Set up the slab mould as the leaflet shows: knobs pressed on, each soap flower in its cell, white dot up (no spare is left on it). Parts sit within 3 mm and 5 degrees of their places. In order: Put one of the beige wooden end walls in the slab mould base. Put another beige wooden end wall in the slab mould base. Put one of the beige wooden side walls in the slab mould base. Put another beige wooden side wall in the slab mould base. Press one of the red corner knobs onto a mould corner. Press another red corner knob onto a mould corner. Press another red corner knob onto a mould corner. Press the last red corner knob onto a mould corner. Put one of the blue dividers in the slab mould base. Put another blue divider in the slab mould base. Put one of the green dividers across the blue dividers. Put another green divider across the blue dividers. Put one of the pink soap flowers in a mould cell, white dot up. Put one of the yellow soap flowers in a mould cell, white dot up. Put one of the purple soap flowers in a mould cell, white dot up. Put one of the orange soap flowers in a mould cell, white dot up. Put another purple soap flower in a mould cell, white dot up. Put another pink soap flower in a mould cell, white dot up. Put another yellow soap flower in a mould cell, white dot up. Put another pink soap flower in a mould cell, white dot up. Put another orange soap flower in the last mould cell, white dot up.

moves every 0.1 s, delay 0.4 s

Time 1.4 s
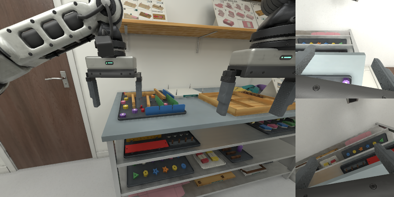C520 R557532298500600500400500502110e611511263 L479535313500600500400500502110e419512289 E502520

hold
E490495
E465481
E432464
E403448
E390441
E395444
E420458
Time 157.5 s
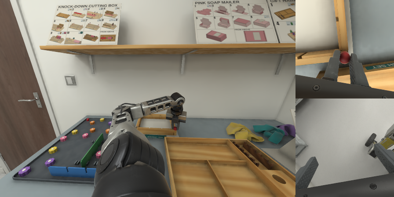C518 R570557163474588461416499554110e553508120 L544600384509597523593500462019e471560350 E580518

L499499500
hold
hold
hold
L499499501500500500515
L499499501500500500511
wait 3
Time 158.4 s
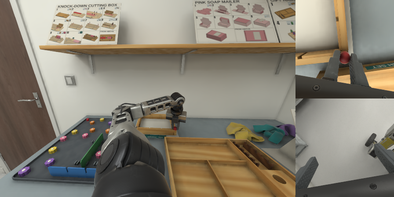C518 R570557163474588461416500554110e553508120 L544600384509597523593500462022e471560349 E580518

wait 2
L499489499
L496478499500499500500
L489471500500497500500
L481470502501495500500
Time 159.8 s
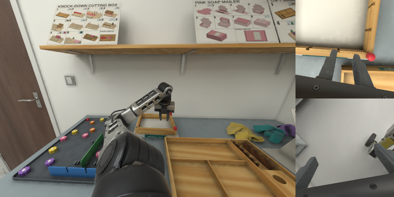C518 R570557163474588461416500554110e553508120 L520586389505596529599499486030e463570343 E580518

L455500510503485501500
L455500510503486501500
L455501510503486501500
L455503511502486501500
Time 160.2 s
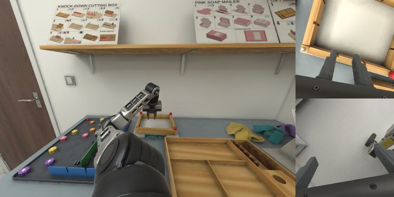C518 R570557163474588461416500554110e553508120 L501586393498594533600499508030e455575337 E580518

L455504511502486501500
L456504510502487501500
L456505510502488502500
L456506511502488502500
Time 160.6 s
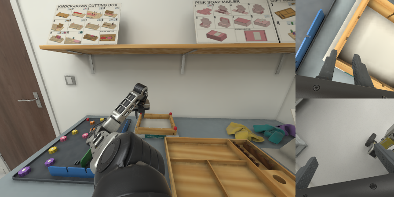C518 R570557163474588461416500554110e553508120 L478587398489593535595499532030e450577332 E580518

L456506512502488501500
L456506511502488501500
L456505511502488501500
L456505511502488502500
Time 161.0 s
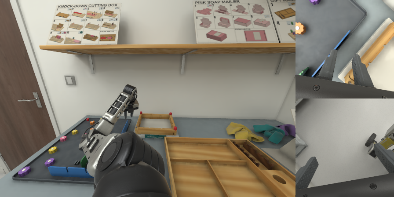C518 R570557163474588461416500554110e553508120 L459589402481592535587500549030e445577327 E580518

L456505511502488502500
L456506511502488502500
L456506511502489502500
L458506511502489502500
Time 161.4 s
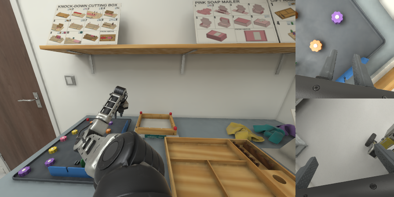C518 R570557163474588461416500554110e553508120 L439592407473591533577500564030e443576326 E580518

L462505510502489501500
L466504508501491502500
L474503507501493502500
L482502505501495501500
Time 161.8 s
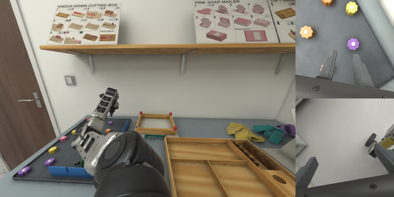C518 R570557163474588461416500554110e553508120 L420594411466589529564500576030e442571327 E580518

L492500503
L498500501
hold
hold
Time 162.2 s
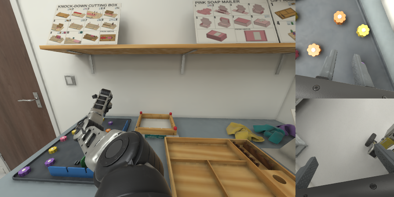C518 R570557163474588461416500554110e553508119 L410596413462589526557500582030e443567330 E580518

hold
B500500499
B500500489
B500500472
R500500499 L502499501 B500500455
B500500446
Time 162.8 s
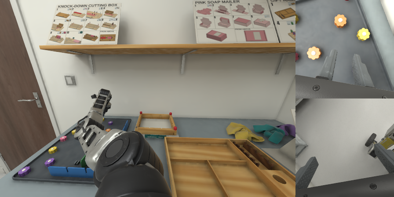C518 R570557163474588461416500554110e553508120 L409596414462588527557500582030e443567331 E580518

B500500446
R499500500 B500500454
B500500469
B499500487
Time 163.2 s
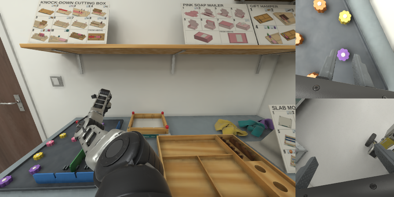C518 R570557163474588461416500554110e553509119 L410596414462588527557500582030e443566331 E580518

R501500501 L498501499 B493500499
B483500502
L498500500 B471500501
B461500500
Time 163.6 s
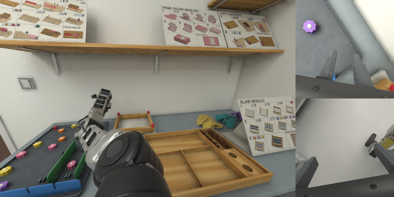C518 R570557163474588461416500554110e553509119 L410595414461588526557500582030e443566331 E580518

B452500500
B444500500
B439500500
B436500500
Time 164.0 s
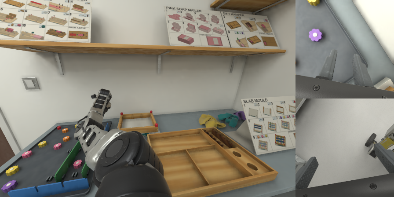C518 R570557163474588461416499554110e553508120 L409595414461588526557500582030e442566331 E580518

B435500500
B436500500
B439500500
B444500500
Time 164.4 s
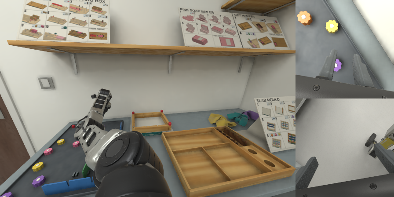C518 R570557163474588461416500554110e553509120 L409596414462588527557500582030e443566331 E580518

B451500500
B460500500
L501500500 B470500500
B481500500
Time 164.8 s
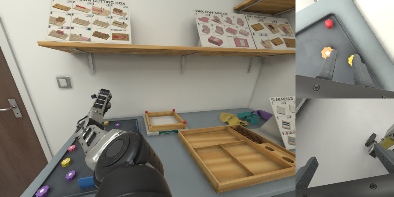C518 R570557163475588461416500554110e553509120 L409596414462588527557500582030e443566331 E580518

B492500500
hold
hold
hold
